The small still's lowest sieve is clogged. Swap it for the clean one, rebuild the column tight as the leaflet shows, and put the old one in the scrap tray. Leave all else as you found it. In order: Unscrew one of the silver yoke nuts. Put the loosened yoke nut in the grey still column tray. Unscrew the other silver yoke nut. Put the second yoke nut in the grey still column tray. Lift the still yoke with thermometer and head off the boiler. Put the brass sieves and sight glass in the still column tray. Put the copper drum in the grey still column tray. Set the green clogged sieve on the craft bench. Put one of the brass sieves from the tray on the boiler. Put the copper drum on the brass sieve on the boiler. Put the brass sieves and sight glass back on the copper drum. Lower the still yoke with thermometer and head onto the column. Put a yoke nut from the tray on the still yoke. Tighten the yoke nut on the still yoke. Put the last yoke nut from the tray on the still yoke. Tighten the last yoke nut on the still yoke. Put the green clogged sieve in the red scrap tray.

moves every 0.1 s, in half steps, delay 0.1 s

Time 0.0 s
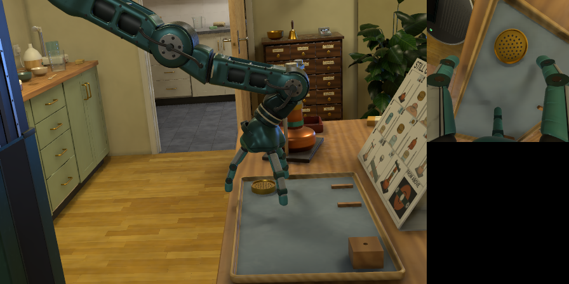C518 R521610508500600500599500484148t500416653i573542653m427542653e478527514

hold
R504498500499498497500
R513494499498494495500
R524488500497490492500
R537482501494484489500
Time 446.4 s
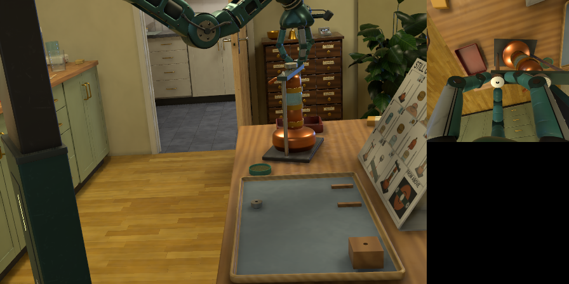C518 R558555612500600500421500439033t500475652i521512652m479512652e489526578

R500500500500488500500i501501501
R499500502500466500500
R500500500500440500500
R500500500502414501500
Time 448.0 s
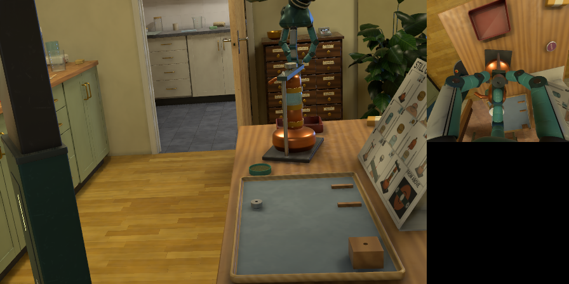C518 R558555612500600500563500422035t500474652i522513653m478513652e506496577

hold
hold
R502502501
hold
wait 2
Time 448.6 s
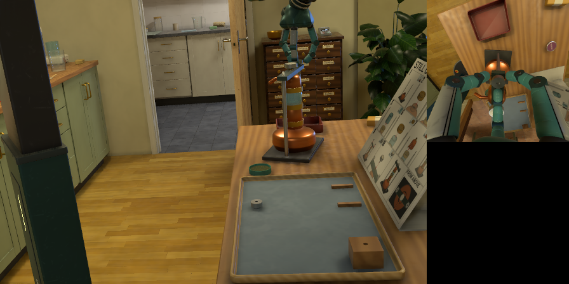C518 R558556612500600500563500422035t500474652i522513653m478513652e507495578

Rt500504501i495497500m504498500
hold
Rt500505500i495497500m504498500
Rt500506500i495497500m504497500
Rt500506500i495497500m504497500
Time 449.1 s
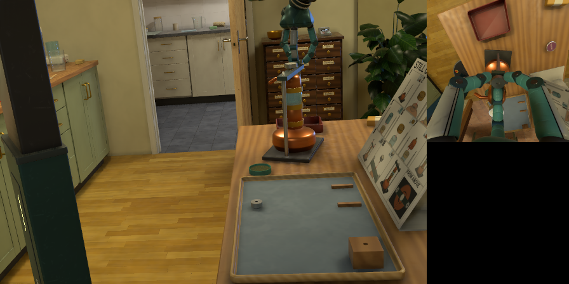C518 R558556612500600500563500422026t500479653i518510653m481511652e507495578

Rt500505500i499499499m504497500
Rt500504497i493496496m506497497
Rt500512493i483490490m516491491
Rt500515491i478487487m520489487
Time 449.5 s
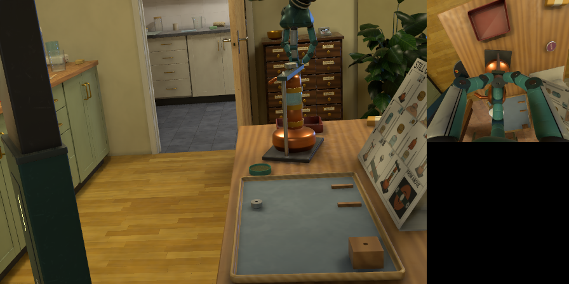C518 R558556612500600500563500422020t500482652i516509652m484509652e507495578

Rt500515493i479488488m519489489
R500498500500508500500
R500498500500522500500
R500500500500542500500
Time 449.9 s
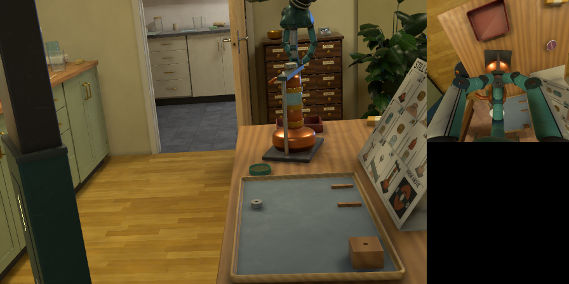C518 R558556612500600500558500418019t500483652i516509652m484509652e506499577

R500500500500560500500
R498500499501570498500
R498500499501572498500
R498500499500572500500
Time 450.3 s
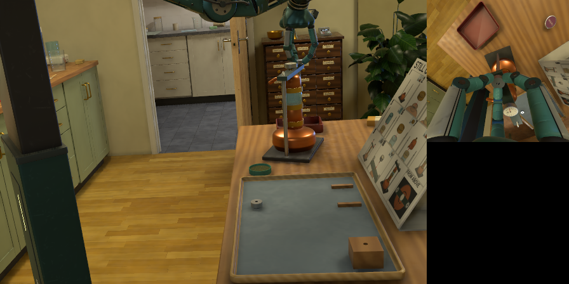C518 R558556612501600500515500401019t500483652i516509652m484509652e499514575

R500500500500574500500t500516491i478487486m521488487
R500500500500574500500t500514493i480489489m518490489
R498500499500574500500
R498500499500572500500
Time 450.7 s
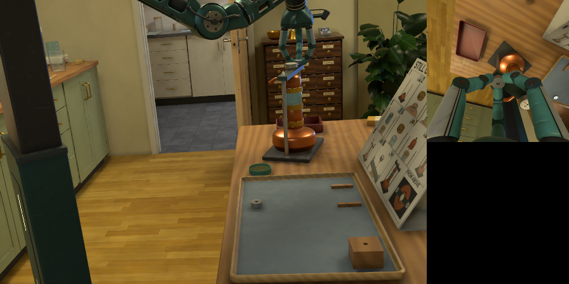C518 R558556612500600500456500410019t500483652i516509652m484509652e494522575

R498500499500574500500t500515493i479488488m519489489
R498500499500566500500t500517491i477486485m522488486
R498500499500552500500t500515493i479488488m519489489
R498500499500532500500
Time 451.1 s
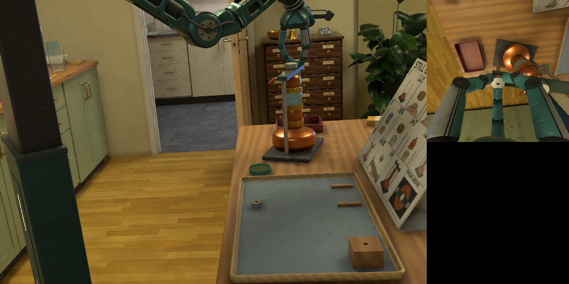C518 R558556612500600501423501436019t500483652i516509652m484509652e490526577

R498498499500514500500t500517491i477487485m522488486
Rt500520489i475485483m524486484
Rt500518491i476486485m523487486
Rt500515493i480488488m519489489
Rt500514493i481489489m518490489
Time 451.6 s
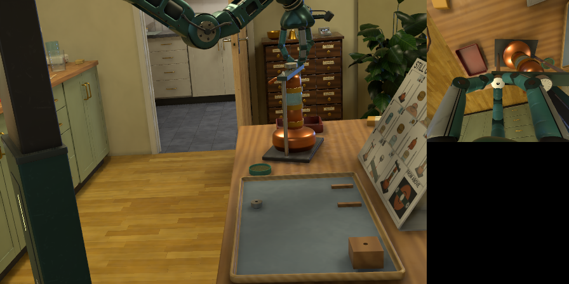C518 R558556612500600500421501438021t500482652i516509653m484509652e489526577

Rt500511495i485491492m514492492
Rt500504499i495497498m505497498
Rt500499500i501500500m499500500
hold
Rt500499499i501501499m499501499
Rt500498499i501501499m498501499
Rt500495500i505503500m495503500
Rt500494500i505503500
Rt500496500
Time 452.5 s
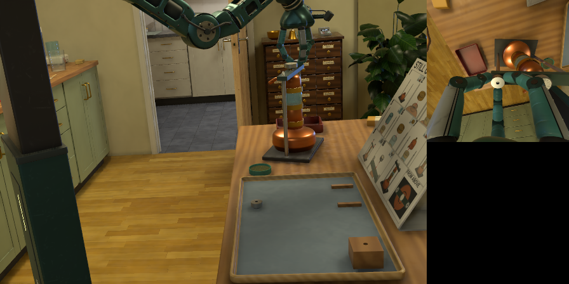C518 R558556612500600500421501439030t500477652i520511652m480512652e489526577

hold
R500500500500496500500
R500500500500478500500
R500500500500454500500
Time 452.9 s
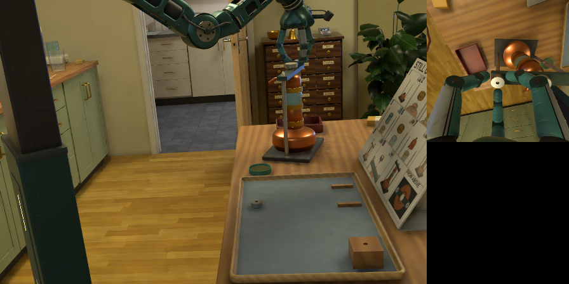C518 R558556612500600500423500436035t500474652i523513652m478513652e490526577

R500500500500426500500
R503500499500404500500
R503500499500392500500
R503500499500390500500
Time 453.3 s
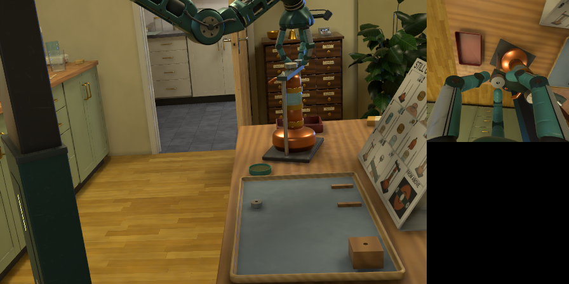C518 R558556612500600500479500402035t500474652i523513652m478513652e495520575

R500500500500390500500
R500500500502394501500
R499498502502412501500
R500498500502436501500
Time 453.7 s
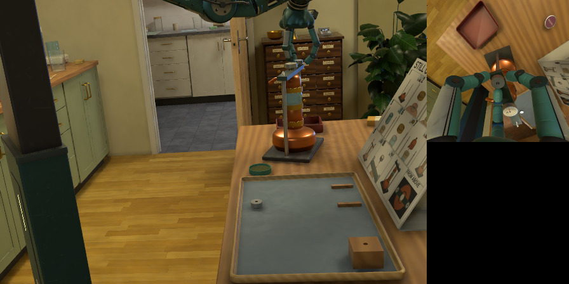C518 R558556612500600500550500413035t500474652i523513652m478513652e504503576

R500500500500464500500
hold
hold
hold
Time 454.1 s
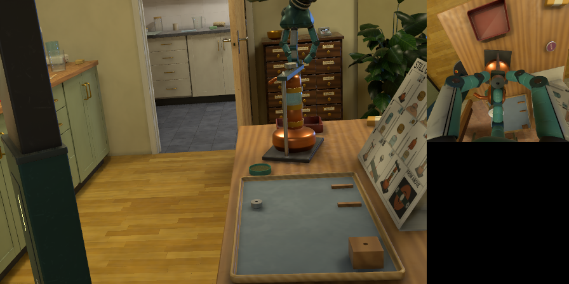C518 R558556612500600500563500422035t500474652i523513652m478513652e507496577

Rt500504500i496498500m504498500
hold
Ri496498500
Rt500504500i496498500m504498500
Ri496498500m504498500
